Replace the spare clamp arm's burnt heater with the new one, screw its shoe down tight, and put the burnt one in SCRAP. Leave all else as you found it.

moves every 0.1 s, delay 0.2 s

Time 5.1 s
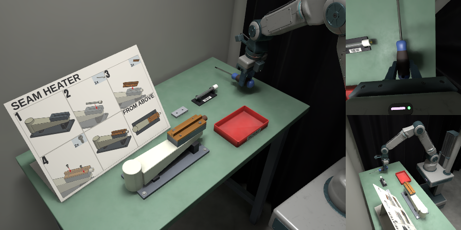C541 R568672495492599508580501560032e600570420

R489464463483516491500
R487463458479518491500
R486463453477520491500
R485466451475521493500
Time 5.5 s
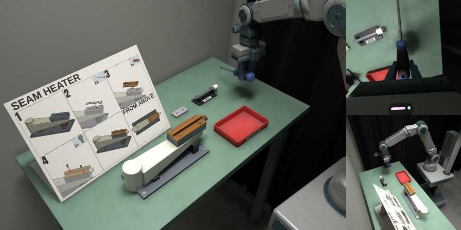C541 R564656480505599487591501542032e598568414

R484469451475521495500
R483472451474520496500
R481474450474520498500
R481477450474521500500
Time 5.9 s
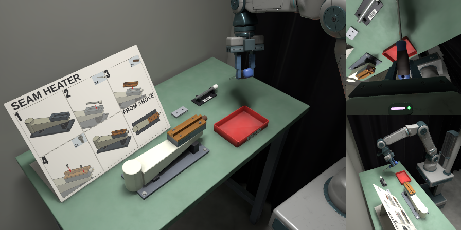C541 R558642460505588453599501512032e596568413

R483479451474521502500
R483483452474521505500
R482486453475521506500
R482491454476520507500
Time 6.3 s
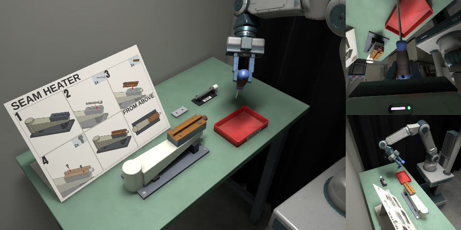C541 R550633439486565425598501482032e598567411

R483495456478519509500
R484500458479519510500
R485505461481518510500
R487513468484516509500
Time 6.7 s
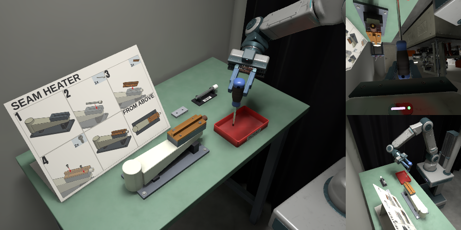C541 R543630420458535416589501455032e603563405

R490519475488512507500
R494522483493508505500e487506506
R497521490496504503500
R498516495498502501500
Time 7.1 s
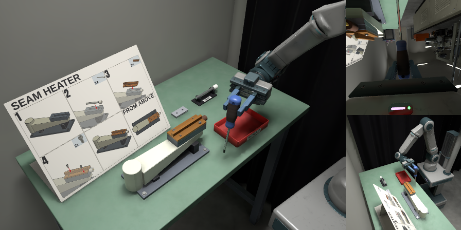C541 R538636407438511422578500438032e604562404

R499510499500501499500
R500505500504500497500
R500503499507500494500
R500504500512500490500
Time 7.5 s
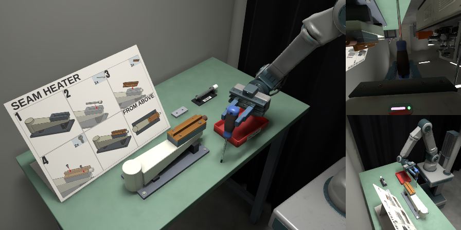C541 R537642405436509424577500436032e599564407

R501505501517500486500
R501506502520500483500
R501506502521501483500
R500506502520501484500
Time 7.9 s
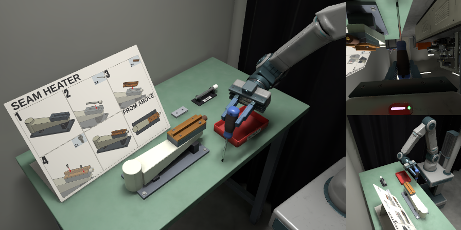C541 R537642405440531427577499436033e604561400

R501506501520500484500
R501507501520500483500
R501507501520500482504
R502507502521501482500
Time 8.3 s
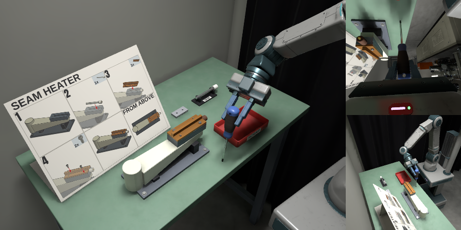C541 R537643405450562440577501436032e614557389

R502507502521500483500
R502507502520500483500
R501507504520500482500
R501507503520500483500
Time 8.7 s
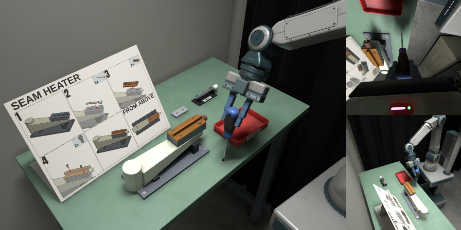C541 R538644406466585461577501436031e620555382

R502507502520500484500
R502506502516500487500
R502506503511500491500
R502506502506500495500
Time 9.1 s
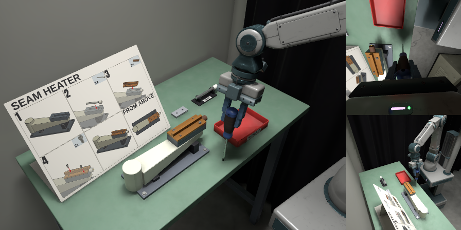C541 R538644406486598484577501436031e619555380

R502506502504501497500
R501506502
R501506502502500498500
hold
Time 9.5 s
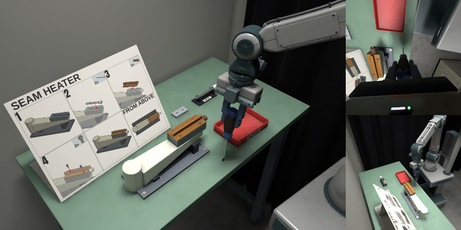C541 R538644406490599490577501436032e619555380

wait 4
R502506503
R503506504
R504506505
R504506506
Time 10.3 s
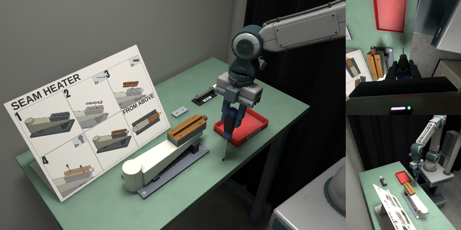C541 R538644407491599490577501436031e618555380

R504506506
R504506505
R503503503
R502499502502501498500
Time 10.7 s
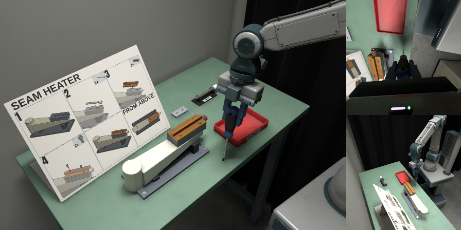C541 R539645408491599489577500436032e619555380

R501486501502503498500
R499472500501504499500
R500460499500505499500
R500454499500506499500
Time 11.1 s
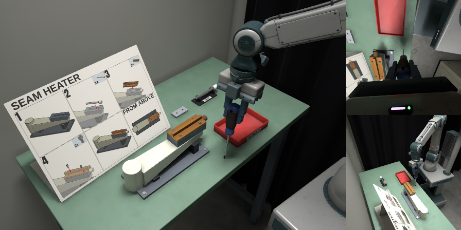C541 R540641409492599492575500434031e620555379

R499449499500507499500
R497449501500509498500
R489459506501516497500
R480472512502524496500
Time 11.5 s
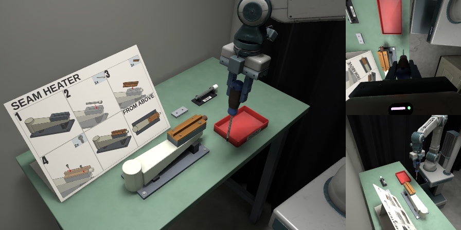C541 R540621408493599492569499427031e623555378

R470487518502533496500
R465498523503538495500
R468506521503533496500
R475509516502524498500
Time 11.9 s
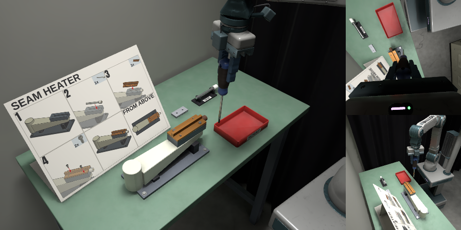C541 R530610414497600497535498406031e615556381

R485508510502514500500
R492506506501506500500
R497503502
hold
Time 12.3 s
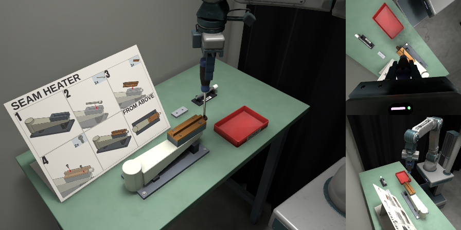C541 R520614420500600501505501400031e602559387

hold
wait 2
R497504498500500500490
R494508497
R494508498
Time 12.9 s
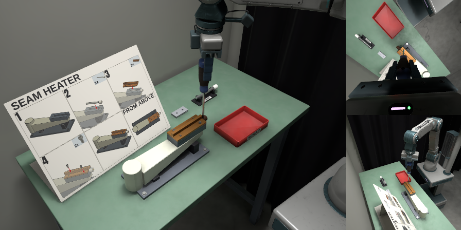C541 R520614420500600501505501400031e601559387

R498506500
R500505500
R500505500500496500500
R500505500500475499500
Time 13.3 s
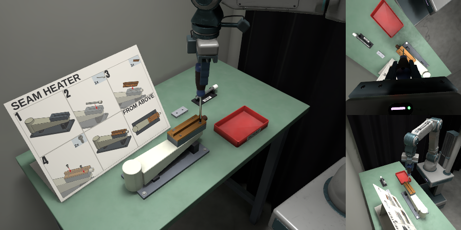C541 R518617420500600501505501400031e600559387

R500505500500453499500
R500505500500442499500
R500505500500439499500
R500505500500438499500
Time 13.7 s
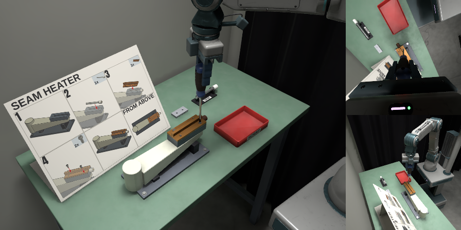C541 R518618419499600501538501408031e600559388

R500504500500439499500
R500504500500439499500
R500504500500439499500
R500504500499439500500
